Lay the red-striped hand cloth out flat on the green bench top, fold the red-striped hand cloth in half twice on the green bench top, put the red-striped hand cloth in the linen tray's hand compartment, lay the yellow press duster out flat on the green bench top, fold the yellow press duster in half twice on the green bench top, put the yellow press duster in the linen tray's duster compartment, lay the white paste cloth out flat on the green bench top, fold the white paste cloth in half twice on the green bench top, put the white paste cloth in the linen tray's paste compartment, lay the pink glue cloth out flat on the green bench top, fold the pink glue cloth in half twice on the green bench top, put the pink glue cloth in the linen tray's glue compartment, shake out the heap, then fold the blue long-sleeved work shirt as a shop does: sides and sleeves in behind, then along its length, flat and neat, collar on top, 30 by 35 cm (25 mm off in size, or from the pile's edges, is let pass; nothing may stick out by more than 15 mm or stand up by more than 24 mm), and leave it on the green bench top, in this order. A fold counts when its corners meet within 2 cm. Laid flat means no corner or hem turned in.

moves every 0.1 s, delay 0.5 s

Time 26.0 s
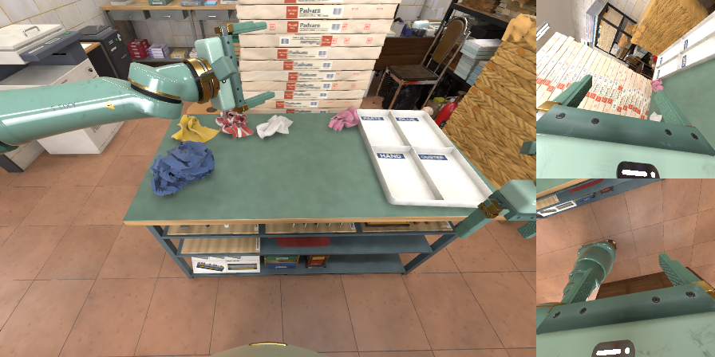C548 R611596301501600500600499499110e639516238 L502542367574508567517594470110e399541295 E500548

L463522480471475490500
L466520476474477492500
L469519473476479494500e493493493
L472516472479481496500
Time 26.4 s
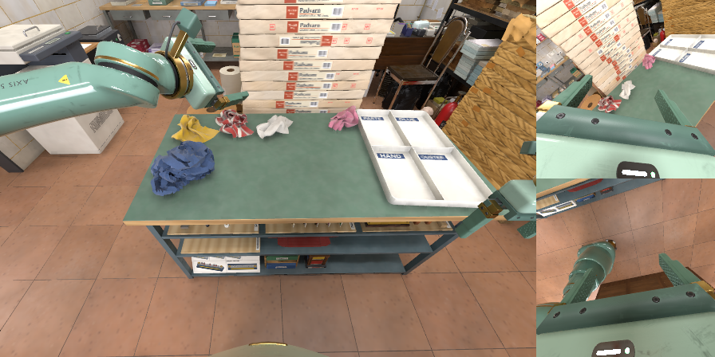C548 R611596301501600500600499499110e639516238 L481550371548533581560556442110e393539291 E500548

L475513472481483498500e495495494
L478509473483485499500
L481508475486487500500e497496496
L483507478488489501500
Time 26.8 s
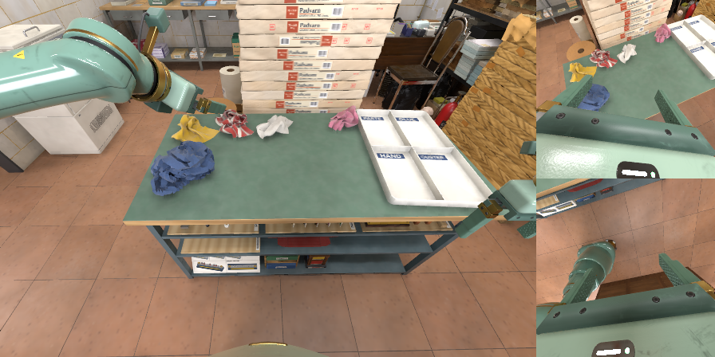C548 R611596301501600500600499499110e639516238 L465560362526560575585523452110e390535287 E500548

L486505482490491501500e498497497
L489503485492493501500
L492501488495495501500
L495500492497497501500e501500500
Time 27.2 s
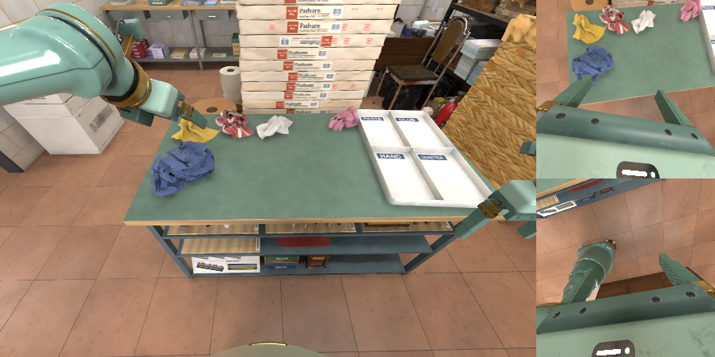C548 R611597301501600500600499499110e639516239 L454566351512577562595509470110e387533284 E500548

L498501496498498501500
L499500499
hold
L500500499
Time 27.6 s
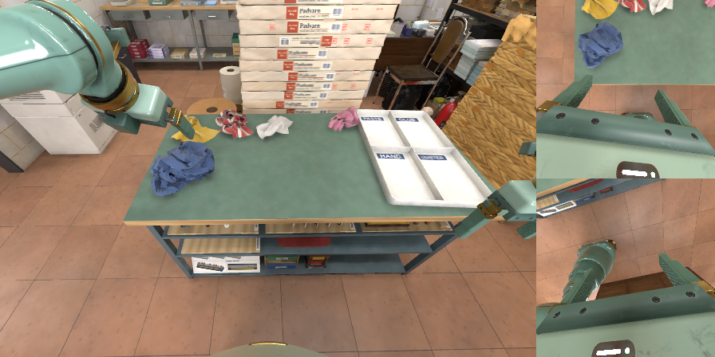C548 R611597301501600500600499499110e639516239 L449568343505585553598507481110e385532282 E500548

L500500499
hold
hold
R499500500
